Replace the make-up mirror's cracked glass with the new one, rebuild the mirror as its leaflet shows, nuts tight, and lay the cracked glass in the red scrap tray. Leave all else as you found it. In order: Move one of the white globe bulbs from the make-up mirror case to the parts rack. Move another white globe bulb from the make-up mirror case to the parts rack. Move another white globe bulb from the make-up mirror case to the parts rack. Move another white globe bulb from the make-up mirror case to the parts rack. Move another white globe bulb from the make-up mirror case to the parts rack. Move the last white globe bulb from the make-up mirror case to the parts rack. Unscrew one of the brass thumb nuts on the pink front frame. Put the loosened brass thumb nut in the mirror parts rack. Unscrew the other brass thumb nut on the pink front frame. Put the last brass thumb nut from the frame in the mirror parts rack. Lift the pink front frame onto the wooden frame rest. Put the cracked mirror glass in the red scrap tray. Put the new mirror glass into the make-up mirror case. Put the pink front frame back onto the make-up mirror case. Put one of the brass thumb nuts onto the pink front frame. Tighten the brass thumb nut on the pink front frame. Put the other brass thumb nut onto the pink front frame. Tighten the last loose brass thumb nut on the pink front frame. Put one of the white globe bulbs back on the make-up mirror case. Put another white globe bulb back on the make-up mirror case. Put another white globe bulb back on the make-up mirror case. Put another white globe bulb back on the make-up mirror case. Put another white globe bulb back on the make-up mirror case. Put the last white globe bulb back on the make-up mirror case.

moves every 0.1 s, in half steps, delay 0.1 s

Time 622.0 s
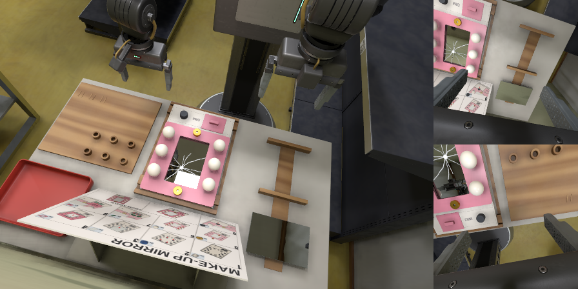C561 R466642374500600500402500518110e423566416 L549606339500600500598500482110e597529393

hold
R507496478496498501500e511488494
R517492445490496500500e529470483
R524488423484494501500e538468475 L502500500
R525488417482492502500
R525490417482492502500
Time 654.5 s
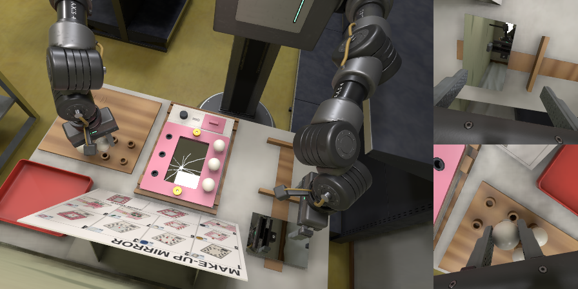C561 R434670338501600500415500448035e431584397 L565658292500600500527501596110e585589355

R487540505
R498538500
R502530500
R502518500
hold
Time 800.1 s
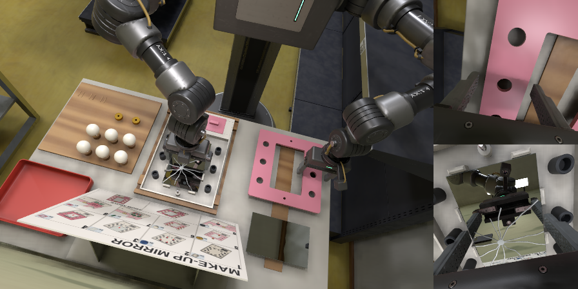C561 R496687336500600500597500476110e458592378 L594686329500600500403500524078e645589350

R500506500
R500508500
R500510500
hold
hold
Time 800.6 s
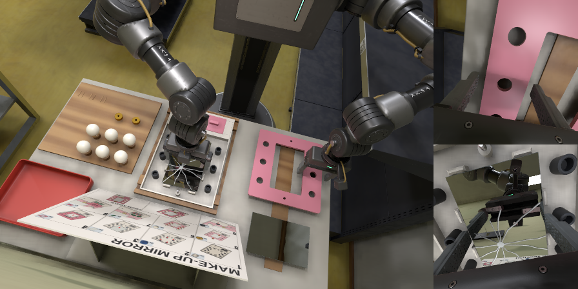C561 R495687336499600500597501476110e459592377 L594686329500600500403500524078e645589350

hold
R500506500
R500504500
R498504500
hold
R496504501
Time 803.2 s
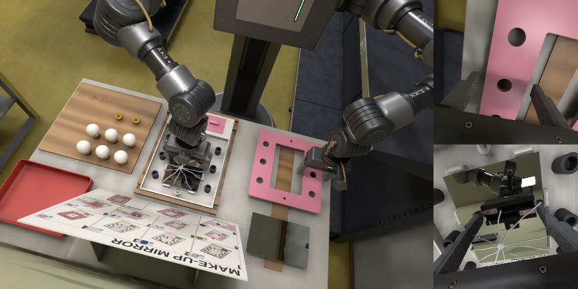C561 R495688336500600500597500476110e458593378 L594686329500600500403500524078e645589350

hold
hold
hold
R500500500500500500493
hold
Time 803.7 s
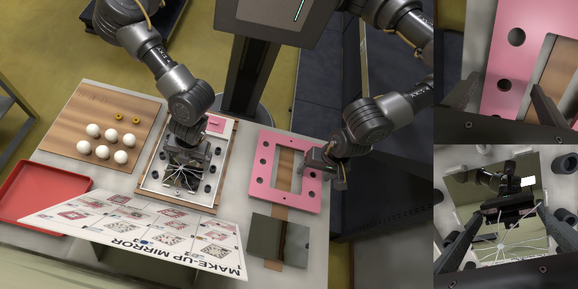C561 R495689336500600500597500476110e458593377 L594686329500600500403500524078e645589350

hold
R502500500500500498504
hold
hold
R500500500
hold
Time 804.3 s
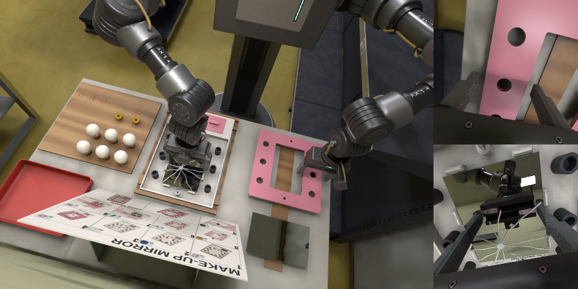C561 R495689336500600500597500476109e458593377 L594686329500600500403500524078e645589350

hold
R500494500
R500488500
R500482500
R500478500
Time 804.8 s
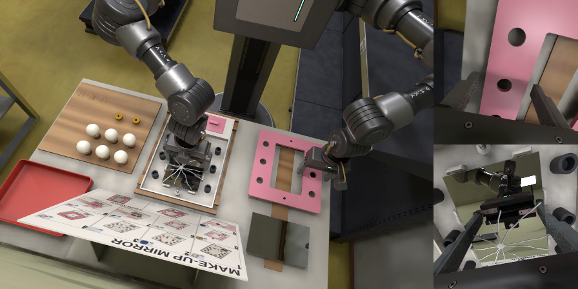C561 R495687336500600500597500476109e458592378 L594686329500600500403500524078e645589350

R500476500
R500476500
hold
R502494500
hold
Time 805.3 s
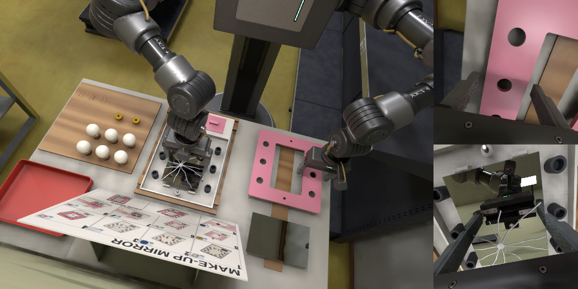C561 R495682336500600500597500476109e458589378 L594686329500600500403500524078e645589350

hold
R498478500500506500500 L500486502
R494456501500512500500 L502472502500498500500
R480446502500520500500 L500468502500494500500
R464450506500526500500 L498474500500488500503
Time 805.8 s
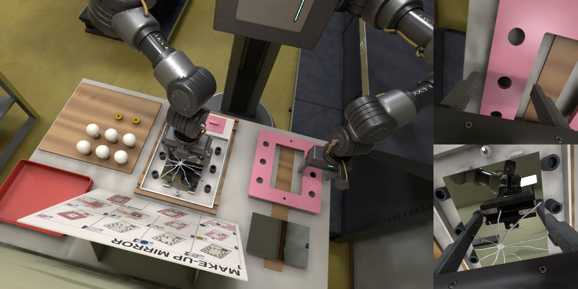C561 R495677336500600500595500470109e456585380 L595682329500600500403500523078e646586351

R450464505500530500500 L495478497500478500500
R437480503502530500500e468480523 L491478496500472500506
R433492502502530500500 L486482493500470500500
R433496504500530500500 L485484489500470500500
R434498506500530500500 L483486487500470500500
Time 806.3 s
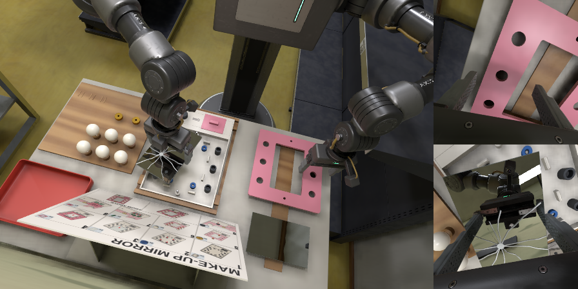C561 R479670337501600500583500445109e446581386 L592677328500600500400500500084e644584351

R433498504500530500500 L481490486500470500504
R431498505500530502500 L481494486500470500500
R432498507500532502500 L481496486500468500503
R433498504500532500500e470500523 L479498486500468500500e472492496
R433498502500530500500 L479498486500470500500e467484497
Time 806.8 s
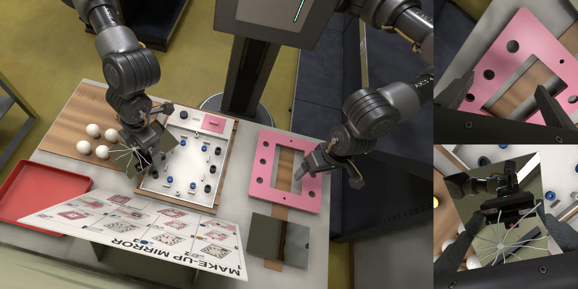C561 R461670338500600500564500423109e437583392 L587675324500600500404500471091e638584350

R433496500500530500500 L479498486500470500500
R432496498498530500500 L479500486500470500504
R434498496498530502500 L481500486500470500500
R432500496500530502500 L481498486500470500503
R432500496500530500500 L483500485498470500500
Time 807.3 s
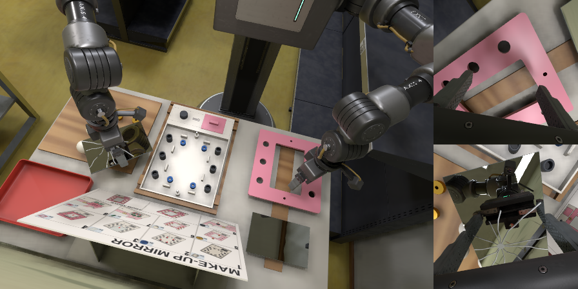C561 R443669338500600500539500408109e431584396 L581674320500600501416501445098e631585349

R434498496500532500500 L481500486498470500500
R434498496500530500500 L479498488500470500500
R434498496500530502500 L479498486500470500505e467496499
R434498496500530502500 L481500486500470500500
R431498494500530500500 L481498486500470500500
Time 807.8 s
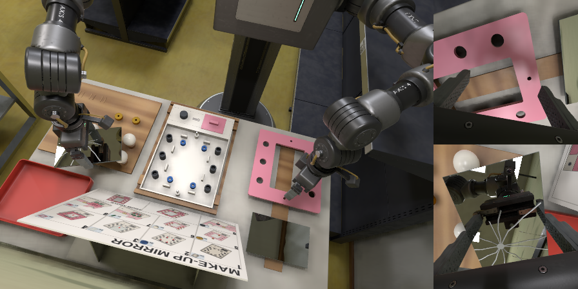C561 R424669337500600500511500401109e431588396 L576674316500600500435500424103e624585348

R432498496498530500500 L483500485500470500500
R436500496498528502500 L482498483500470500504e469498500
R444500498500526502500 L481498486500470500500
R453498498500522500500e534520470 L481498486498470500503
R460498496500518500500e529518475 L479500488500470500500e470502502
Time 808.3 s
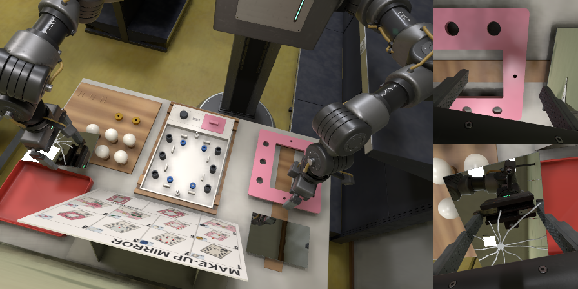C561 R407670336501600500485500401109e437593389 L571674312500600501460501408110e616587348

R468498495500514502500 L481500488500472500500e466494505
R483498498500508502500 L486498493500482500500
hold
hold
hold
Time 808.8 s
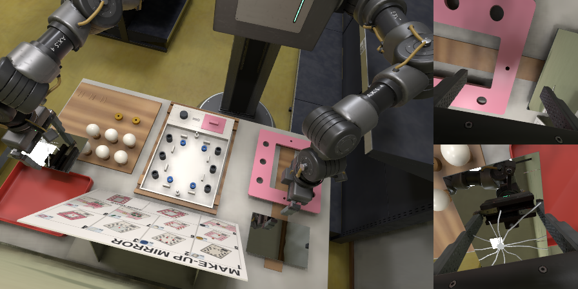C561 R401670335500600500476500403109e441596386 L567674310500600501476501403110e611586349

hold
hold
B504500500
B515500500
B530500500
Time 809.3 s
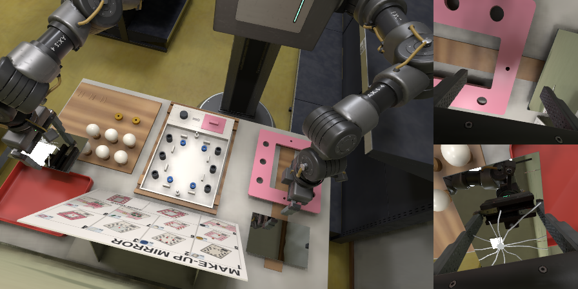C561 R401669334500600500476500403109e440596384 L567674309500600501476500403110e611586346

B542500500
B549500500
B549500500
R500498502 B541500500
B529500500
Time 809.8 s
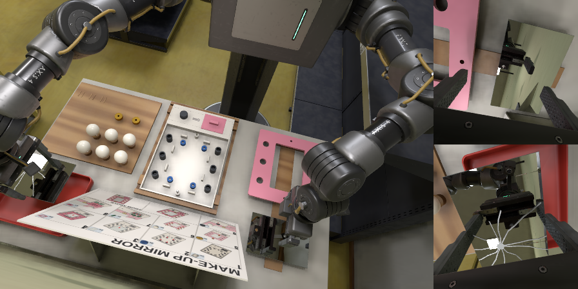C561 R397670310500600500476500403109e436596360 L562675285500600501476501403110e607586322

L504494507498500500500 B513500500
hold
hold
hold
hold
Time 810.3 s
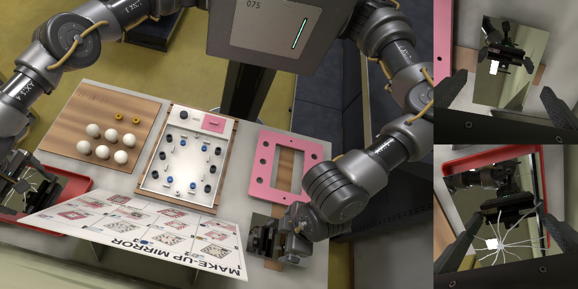C561 R396669306500600500476500403109e435596357 L562673281500600500476500403110e606586319

hold
hold
hold
R503512503
R502532502
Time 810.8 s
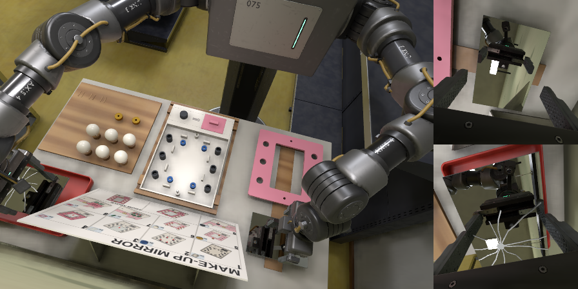C561 R396670306500600500476500403109e435597357 L562674280500600500476500403110e606586319

R502540502
R502538500
R504536499
R504534499
R502532500
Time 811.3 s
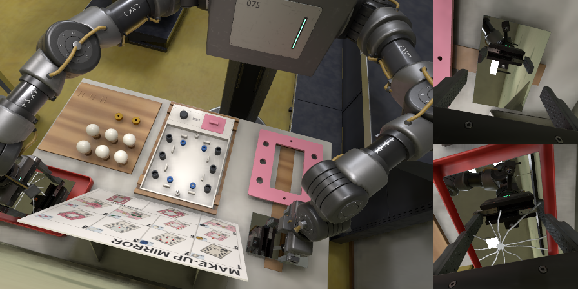C561 R397681306500600500476500403109e434603357 L562674280500600500476500403110e606586319

R500526500
R500524500
R502520500
R502516500
R500508500
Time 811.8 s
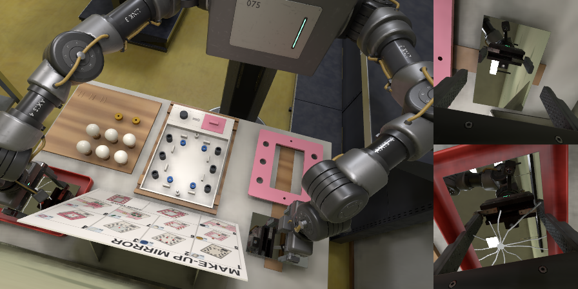C561 R397688306500600500476500403109e435608357 L562674280500600500476500403110e606586319

R500506502
R500506502
hold
hold
R500498500
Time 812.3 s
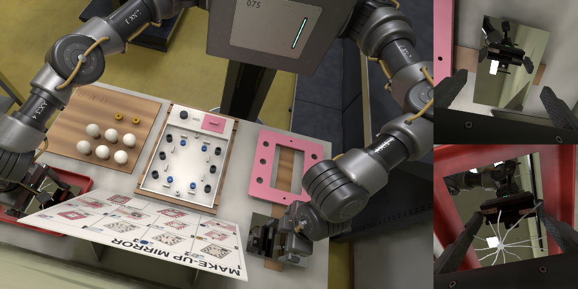C561 R397690306500600500476500403109e434609357 L562674280500600500476500403110e606586319

hold
R500500502500500500514
hold
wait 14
R500498500498500500500
R500500500496500501500
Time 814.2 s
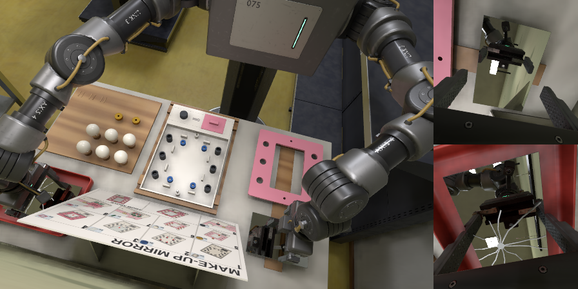C561 R397690306500600500476500403110e434609357 L562674280500600500476500403110e606586319

R500500500496500501500
R502500500496500501500
R502500498
hold
R499502494
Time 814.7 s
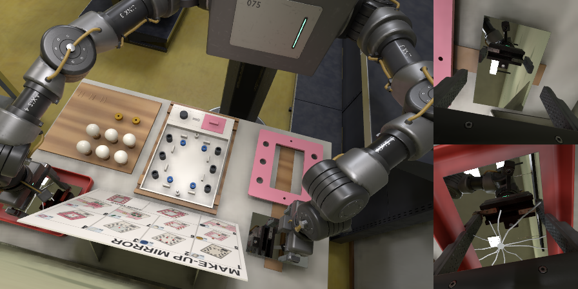C561 R397690306499600497476497403110e431607359 L562674280500600500476500403110e606586319

hold
hold
hold
R498500500502500500500
R498496502506500499500
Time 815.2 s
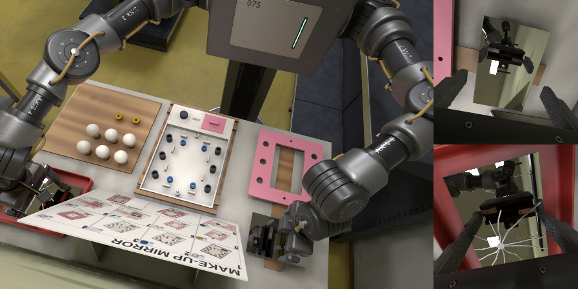C561 R397690305500600498476498403110e433609358 L562674280500600500476500403110e606586319

Re522512487
hold
hold
hold
hold
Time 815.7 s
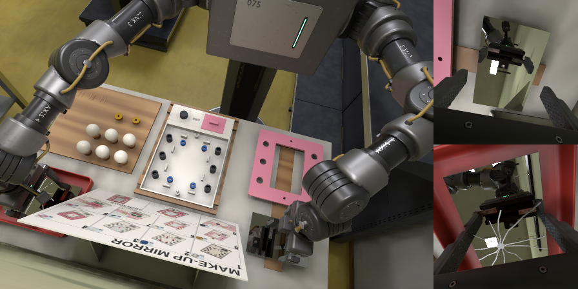C561 R397690306500600500476500403110e436610356 L562674280500600500476500403110e606586319

hold
R500496500500500500497
hold
hold
R500498500500500500496
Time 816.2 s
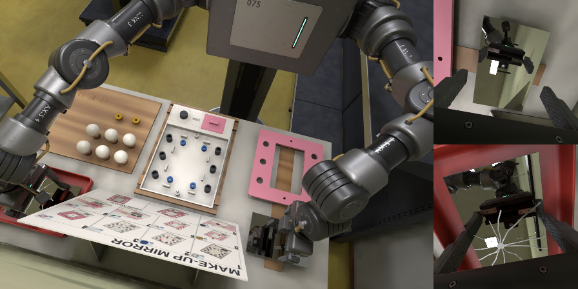C561 R397690306500600500476500403110e436610356 L562674280500600500476500403110e606586319

R502498500500500500508
hold
hold
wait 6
R500496502
hold
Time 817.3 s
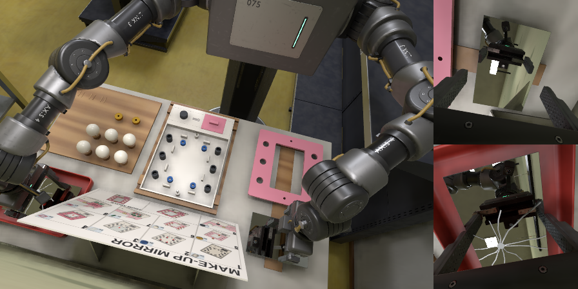C561 R397690306500600500476500403110e436610356 L562674280500600500476500403110e606586319

hold
hold
R500498500500500500514
hold
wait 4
R502500500501500506500
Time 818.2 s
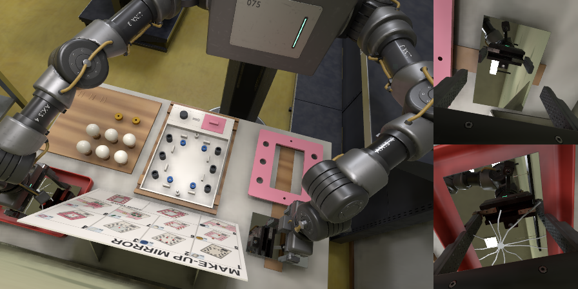C561 R397690306500600500476500403110e436610356 L562674280500600500476500403110e606586319

R502500500503500512500
R502498502503500516500
R500496502504500518500
R500494502504500518500e491482506
R500496502504500518500
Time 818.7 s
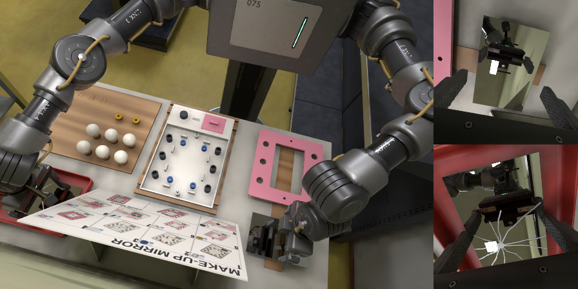C561 R397690306488599503476500403110e435608356 L562674280500600501476500403110e606586319

R502496500503500514500
R502498500502500510500
R500496498501500506500
R500498500
hold
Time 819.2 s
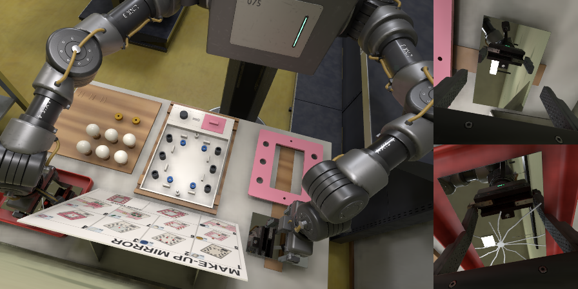C561 R397689305478597505476500403110e435606356 L562674280500600501476501403110e606585319

hold
R500502502497500488500
R500504502495500477500
R498504500494500473500
R500502498492500471500
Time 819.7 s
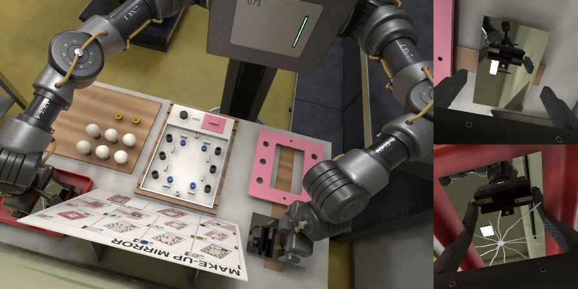C561 R397690306489599503476500403110e437610355 L562674280500600500476500403110e606585319

R500498498492500473500
R500496502493500477500
R502496502493500479500
R502498502494500481500
R502498500497500488500
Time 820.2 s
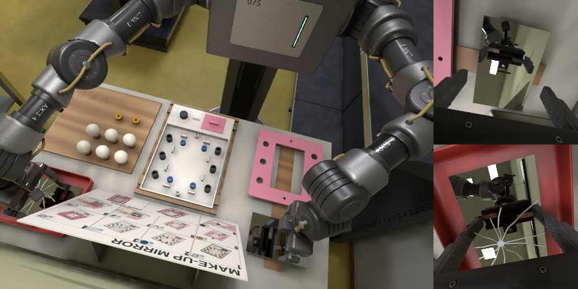C561 R397690306512599496476499403110e434611358 L562674280500600500476500403110e606585319

hold
hold
hold
R500500500502500508500
R500500500503500516500
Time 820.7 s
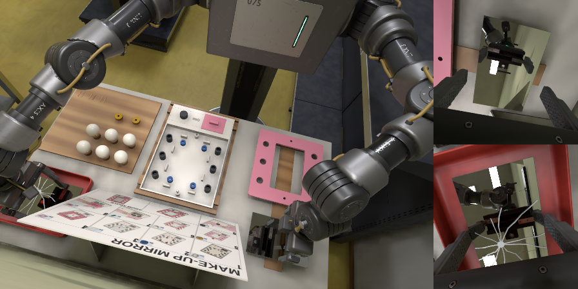C561 R397690306515599496476500403110e434612358 L562674280500600500476500403110e606585319

R502498500504500520500
R502496500505500522500
R502494502507500521500e502482498
R500490502506500517500
R498480502503500512500
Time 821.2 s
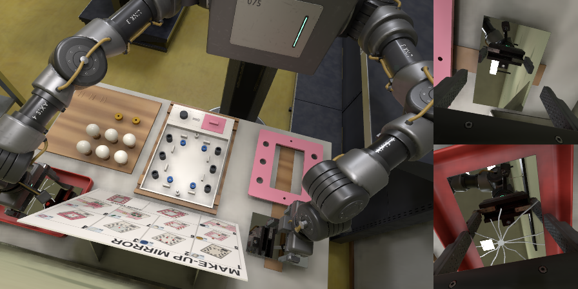C561 R397689306497600501476500403110e435608357 L562674280500600500476500403110e606586319

R500476500e491474506
R502484500
hold
hold
hold
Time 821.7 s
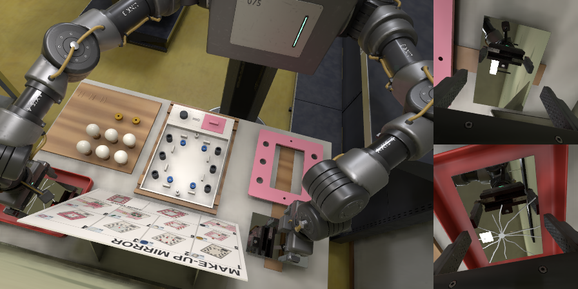C561 R397685306493600501476499403110e434604358 L562674280500600500476500403110e606586319

hold
hold
R500478502499500496500
R502456502498496492495
R506444507498482490500
